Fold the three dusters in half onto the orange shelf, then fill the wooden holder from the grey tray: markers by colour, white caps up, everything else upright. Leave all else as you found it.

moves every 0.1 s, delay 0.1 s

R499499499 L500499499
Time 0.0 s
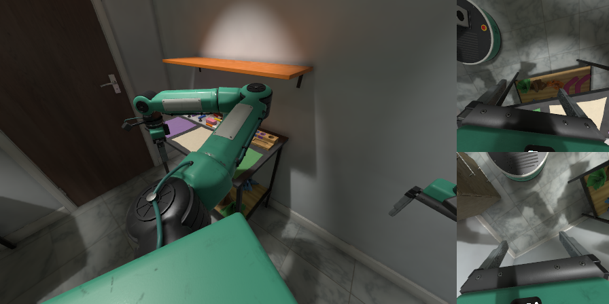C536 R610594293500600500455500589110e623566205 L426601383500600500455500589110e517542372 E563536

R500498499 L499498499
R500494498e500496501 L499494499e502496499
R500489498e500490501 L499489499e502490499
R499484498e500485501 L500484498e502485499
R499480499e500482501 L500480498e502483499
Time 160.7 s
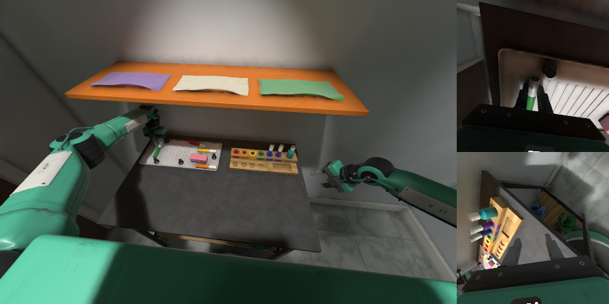C549 R591648337468587538555550433050e657578239 L395665402498598483599500490019e385585322 E506549

L501478499
L502476499
L506477499501501499500
L517482498505505497500
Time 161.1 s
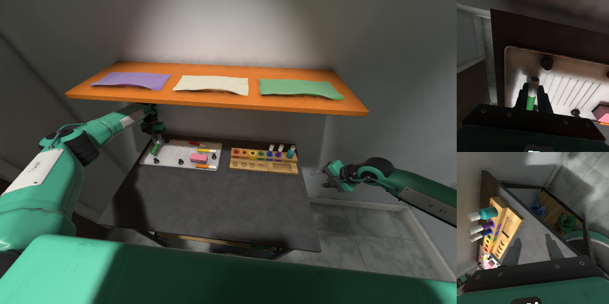C549 R591648337468587538555550433050e657578239 L396657403498599483599500490019e382581321 E506549

L528485497509509495500
L535487495511511494500
L538489494511511494500e486496490
L539490495512511493500
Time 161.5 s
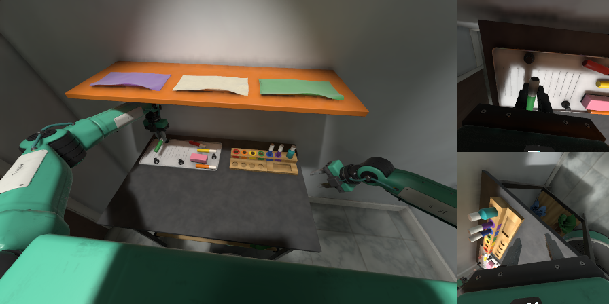C549 R591648337468587538555550433050e657578239 L408651402503600496597496477019e374580317 E506549

L538490496512511493500
L537490495511511493500
L537490494511512494500
L537490494512512494500
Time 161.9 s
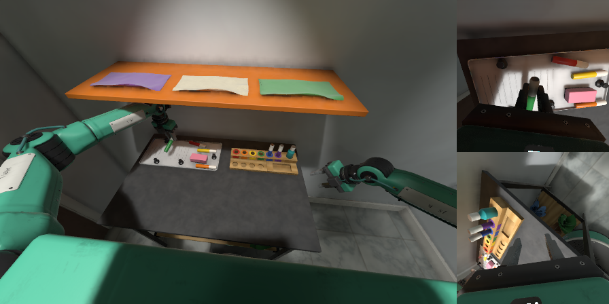C549 R591648337468587538555550433050e657578239 L424647400513599511592493461019e370580313 E506549

L538490495512511493500
L539489496511511493500
L539489496511511494500
L539489495512512494500
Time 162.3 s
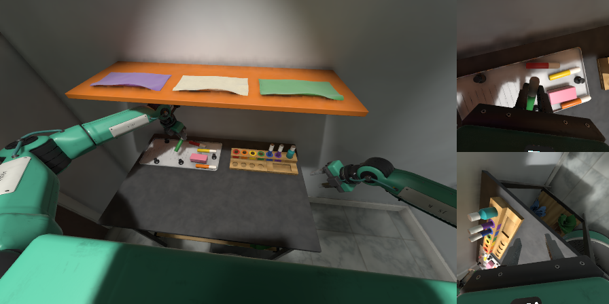C549 R591648337468587538555550433050e657578239 L439643399524594524583493445019e369581312 E506549

L539490494512512494500
L539491494512511493500
L539492494511511493500
L539492494510511492500e506506503
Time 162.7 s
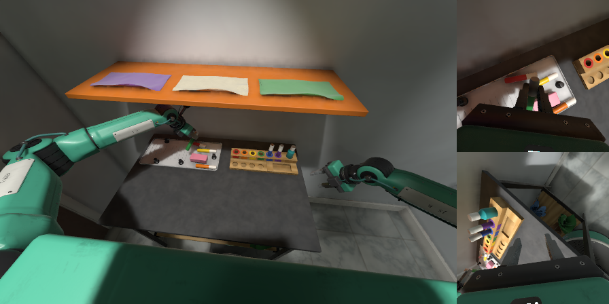C549 R591648337468587538555550433050e657578239 L456640397536587535573497431019e370585312 E506549

L539492494509511491500
L539493494507511489500
L539495493505512488500
L539496493505512487500
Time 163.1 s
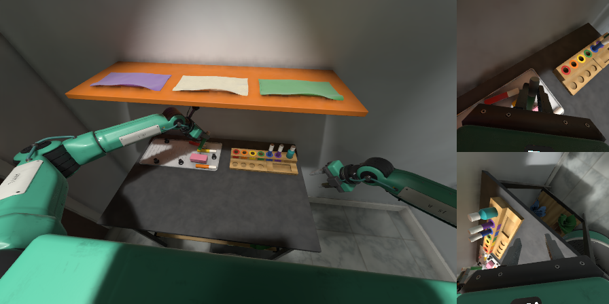C549 R591648337468587538555550433050e657578239 L472637395553576537560497420019e373588313 E506549

L540496493505511487500
L540496492505511487500
L540496492504511488500
L539496492505511488500
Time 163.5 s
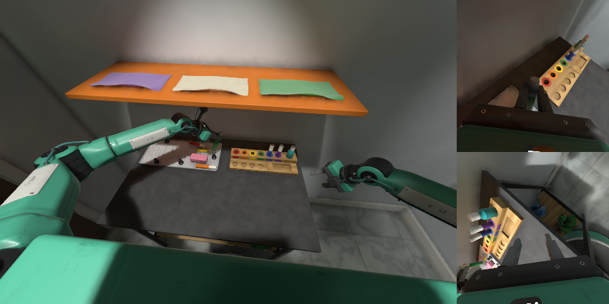C549 R591648337468587538555550433050e656578239 L489636392571563531545493411019e380596315 E506549

L539497492505511487500
L538497493505512487500
L538496493504512487500
L537496492505511488500
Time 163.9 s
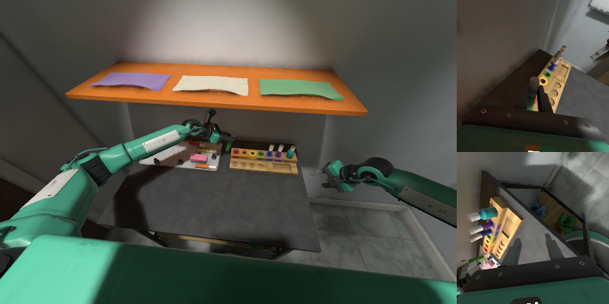C549 R591648337468587538555550433050e656578239 L506635390586547521528493404019e390607316 E506549

L537496491505511488500
L537496492505511488500
L537496492505511487500
L537497492505511487500
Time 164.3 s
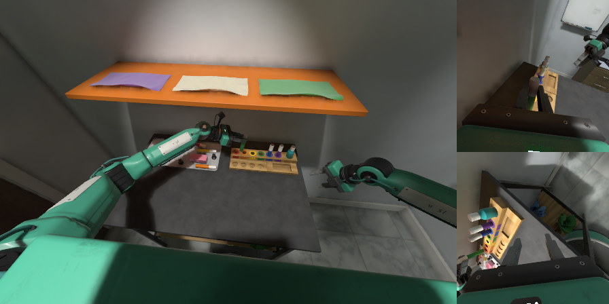C549 R591648337468587538555550433050e656578239 L521634387595530509511496401019e405618315 E506549

L535498493504510488500
L527500495503506493500
L519503497
L513505498
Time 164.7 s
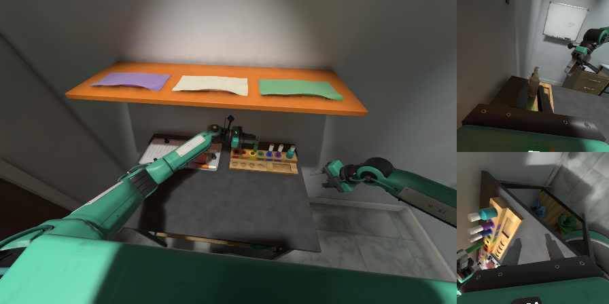C549 R591648337468587538555550433050e656578239 L534634384599517499499500400019e419623315 E506549

L512506498500500500500
L510506498
L508504498
L503502499
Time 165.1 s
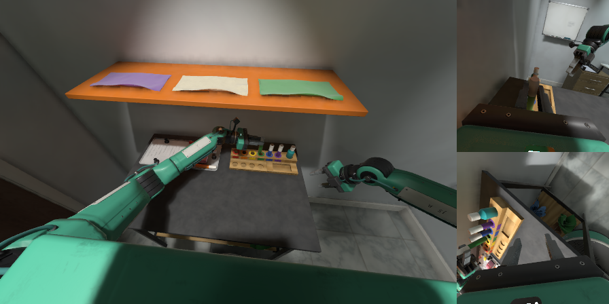C549 R591648337468587538555550433050e656578239 L540637384599517499499500400019e423624315 E506549

hold
L499499499
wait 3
L498498499
hold
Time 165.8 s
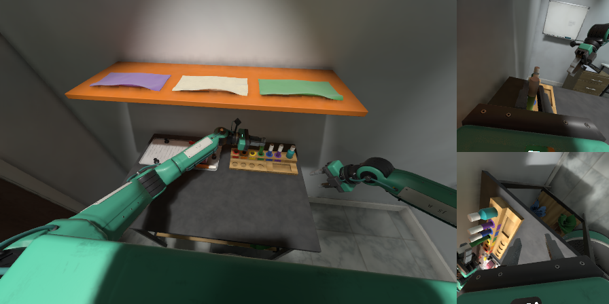C549 R591648337468587538555550433050e656578239 L541637384599517499499500400019e423624315 E506549

hold
hold
hold
L501500498
L502501497
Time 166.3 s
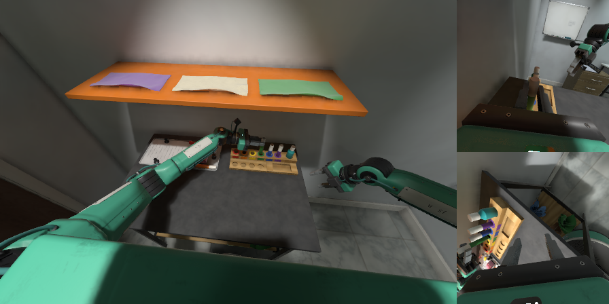C549 R591648337468587538555550433050e656578239 L541637384599517499499500400019e424624315 E506549

L502503497
L500504498
L499504499
L499503500
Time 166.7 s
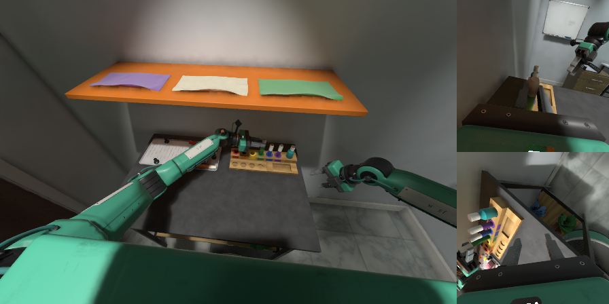C549 R591648337468587538555550433050e656578239 L541639383599517499499500400019e424624315 E506549

L499504500
L499504499
L499505498
L500504499
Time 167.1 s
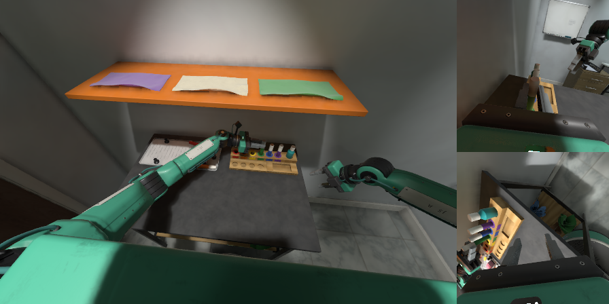C549 R591648337468587538555550433050e656578239 L541641383598517499499500400019e425625314 E506549

L499505499
L499504499
L499505498
L499504499
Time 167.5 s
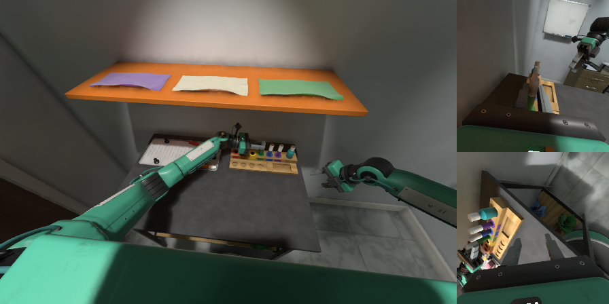C549 R591648337468587538555550433050e656578239 L541644383599517499499500400019e426626314 E506549

L499504499
L499503499
L500504498
L500505499
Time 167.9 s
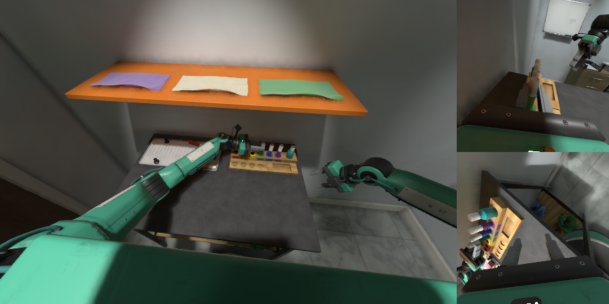C549 R591648337468587538555550433050e656578239 L541646383598517499499500400019e427627313 E506549

L499505499
L499499499
hold
hold
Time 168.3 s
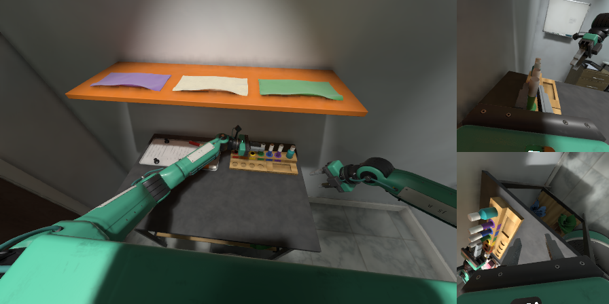C549 R591648337468587538555550433050e656578239 L541646383598517499499500400019e427627313 E506549

hold
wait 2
L500499499500500500515
L500499499500500500513
hold
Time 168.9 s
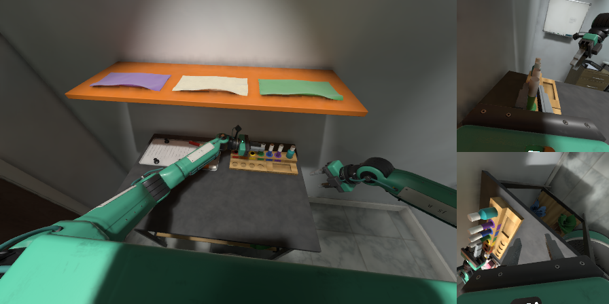C549 R591648337468587538555550433050e656578239 L542646383598517499499500400032e427627313 E506549

hold
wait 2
L493498499
L487497499
L480496500
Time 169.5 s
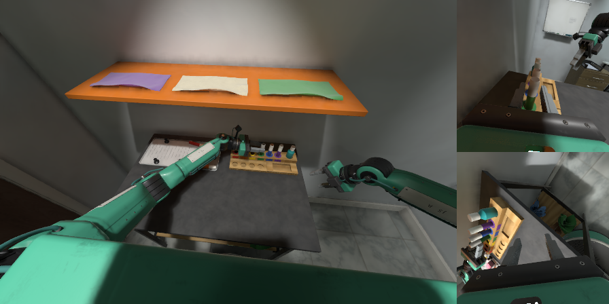C549 R591648337468587538555550433050e656578239 L540646383598517499499500400032e425627313 E506549

L476495500
L474496501500500501500
L475497501500501503500
L477500501500501508500
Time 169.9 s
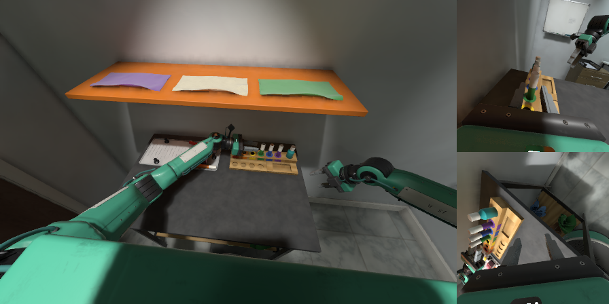C549 R591648337468587538555550433050e656578239 L531645384598519499499500400032e417626312 E506549

L478503502501501513500
L479504502501501516500
L479504502501501517500
L478504502500501518500
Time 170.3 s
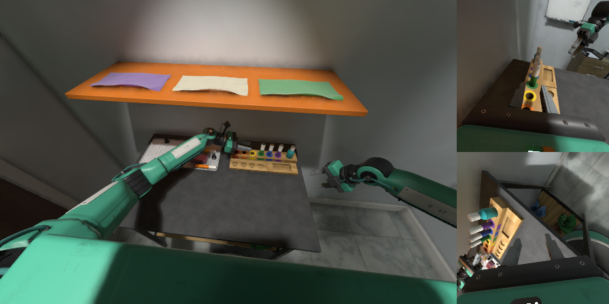C549 R591648337468587538555550433050e656578239 L522647385593537498498500400032e408618316 E506549

L478504503500502518503
L478504503501502517500
L478505502501501517500
L477505502501501517496
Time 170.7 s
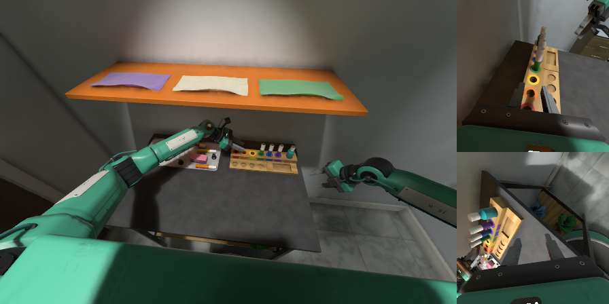C549 R591648337468587538555550433050e656578239 L513649386581558497496500400035e403607322 E506549

L478504502501501517500
L478505502500501517500
L478505503500501518500
L477505503501501518500
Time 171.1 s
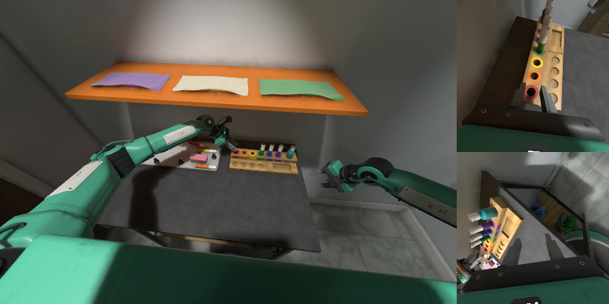C549 R591648337468587538555550433050e656578239 L504651387564576496495500400031e402599326 E506549

L477505503502502517500
L477506503502501517500
L477505504501501517500
L477505503501501517500
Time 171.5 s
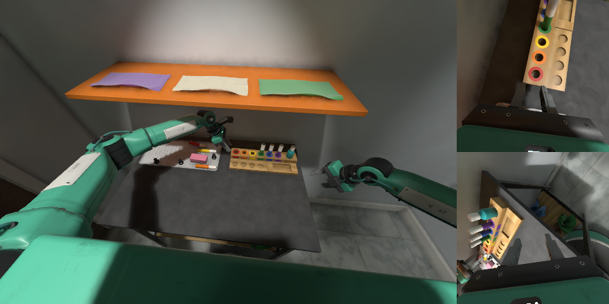C549 R591648337468587538555550433050e656578239 L495654389543590498493500400031e403591329 E506549

L477505504502501517500
L477506503502501518500
L477505503501501518500
L477505503501501517500
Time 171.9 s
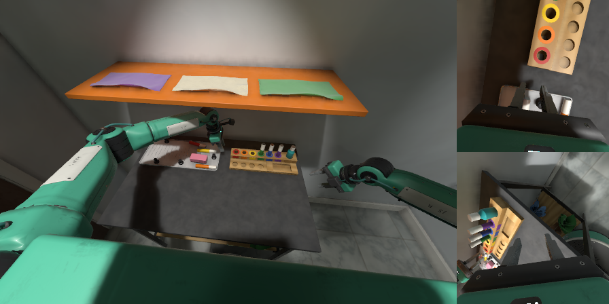C549 R591648337468587538555550433050e656578239 L486657391520598499492500400031e406586332 E506549

L476505503502501517500
L476505503502501517500
L477504503502501517500
L481503503501501514500
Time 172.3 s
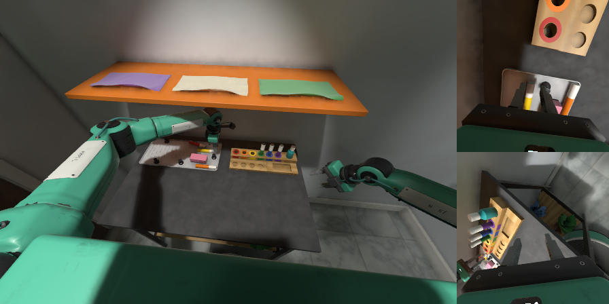C549 R591648337468587538555550433050e656578239 L476659392496600501490500400031e410583334 E506549

L486502502501500510500
L492501500500500505500
L496499499500500502500
L498499499
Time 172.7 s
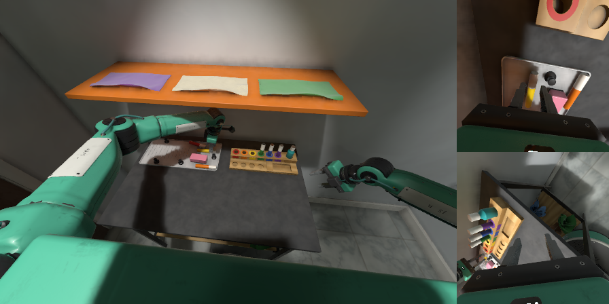C549 R591648337468587538555550433050e656578239 L472660393483599501490500401031e412581334 E506549

hold
hold
hold
L499502499
L499506499500500500503
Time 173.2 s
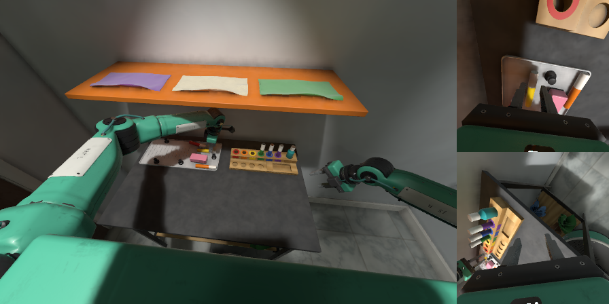C549 R591648337468587538555550433050e656578239 L472660393483599501490500401031e412582334 E506549

L500511500
L500514500501500500496
L500513500
L500509500
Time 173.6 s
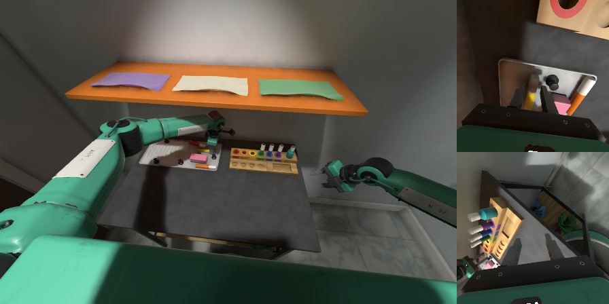C549 R591648337468587538555550433050e656578239 L472666394483598502490500401030e413584334 E506549

hold
hold
L499499499
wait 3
L499499499500500500493
hold
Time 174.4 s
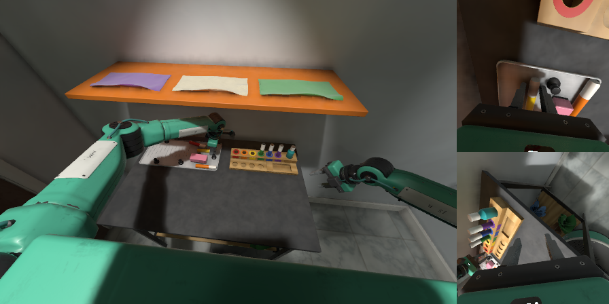C549 R591648337468587538555550433050e656578239 L472667394483598502490500401030e414585334 E506549

hold
L499499499500500500493
hold
L499499499500500500493
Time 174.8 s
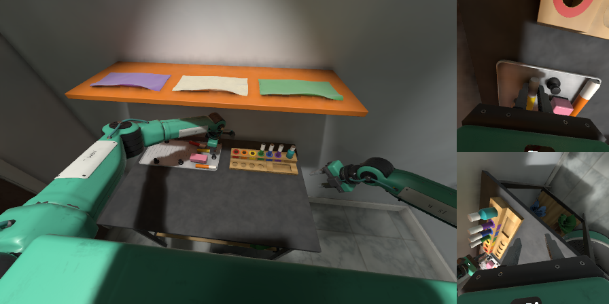C549 R591648337468587538555550433050e656578239 L472667394482598502490500401019e414585334 E506549

hold
L499499499500500499493
hold
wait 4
L500500499
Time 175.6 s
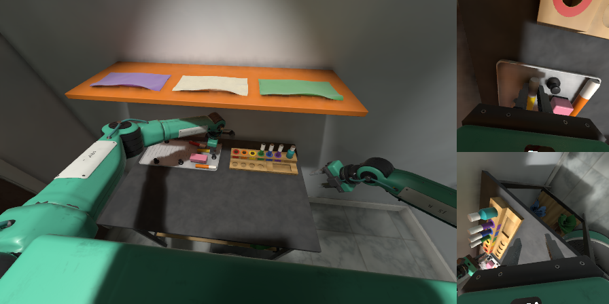C549 R591648337468587538555550433050e656578239 L472667394483598502490500401019e414585334 E506549

hold
L499500499500500500500
L499500499
hold
L499499499
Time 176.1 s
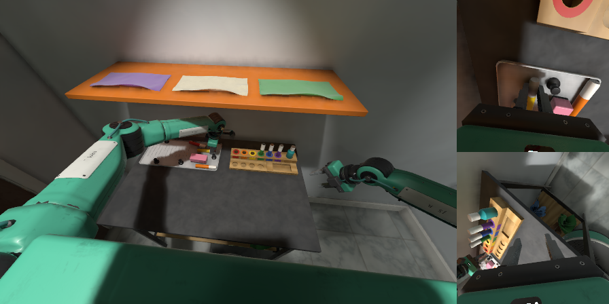C549 R591648337468587538555550433050e656578239 L472667394482598502490500401019e414585334 E506549

L499495499
L499490499
L499483499
L501478498
L504477498500500497500
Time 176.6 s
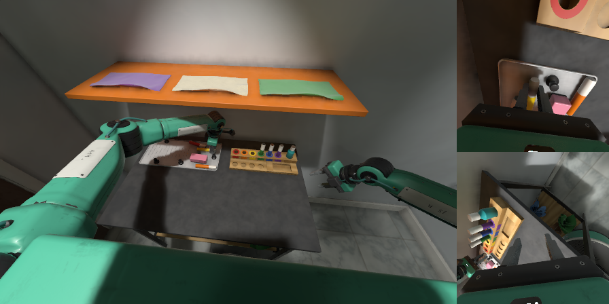C549 R591648337468587538555550433050e656578239 L472663394483598502490500401019e412582334 E506549

L507481497499499493500
L511485496499499488500
L515486495499499485500
L517487495499499483500
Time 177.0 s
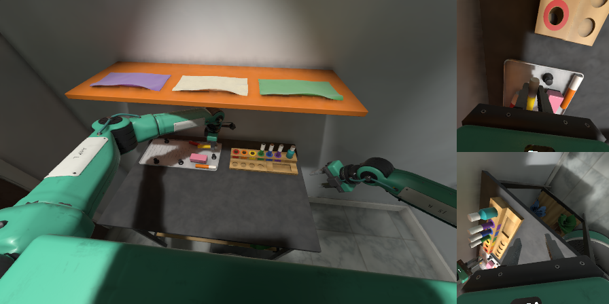C549 R591648337468587538555550433050e656578239 L476655393495600501491500400019e408581333 E506549

L518487495498500483500
L519487496498500483500
L519487496499499483500
L519487496499499482500
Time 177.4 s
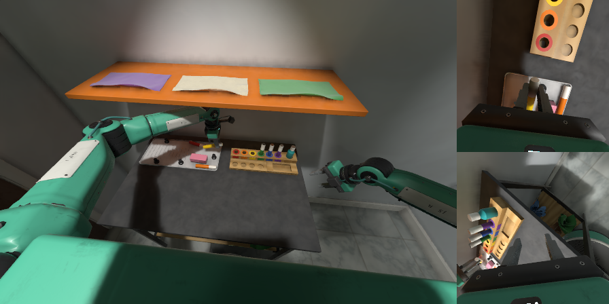C549 R591648337468587538555550433050e656578239 L484650391519598499492500400019e403584331 E506549

L518488496498499482500
L518487497498499483500
L518488496499499483500
L518488496499499483500
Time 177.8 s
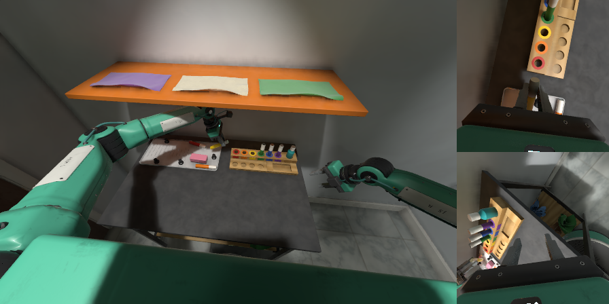C549 R591648337468587538555550433050e656578239 L492645390542591497493500400019e400588329 E506549

L518489495499499483500
L518488496499499483500
L519489495499499482500
L520490495499499482500
